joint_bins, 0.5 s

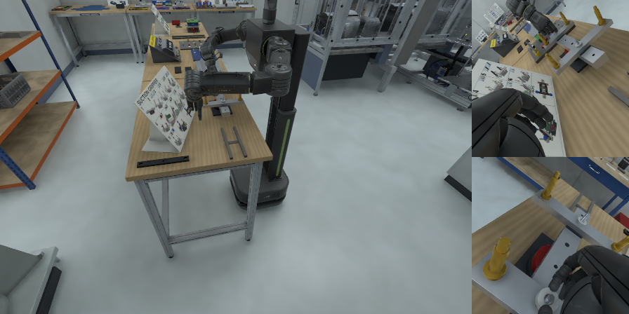R joints 57 61 -75 134 87 -66 -21, 306 -130 993, -14 -14 -98, -1 99 -14, 9, tips 14 24 91, 15 53 91, 5 38 54, -9 35 48, -18 35 44. L joints 91 73 -92 87 127 -81 -80, 468 356 1092, 0 0 -100, 1 100 0, 64, tips 12 -1 105, 17 -77 105, 4 -77 105, -11 -78 102, -23 -79 90. Torso joints 814. Base. Camera 523 1197 1595, -19 -71 -67, -97 24 2

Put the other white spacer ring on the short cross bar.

127 128 128 127 127 128 128 0 128 128 128 128 128 129 128 128 128 128 128 128 128 128 128 128 128 128 128 128 128 128 203 128 128 128 128 128 128 128 128 128 128 128 128 128 128 128 128 128 128 128
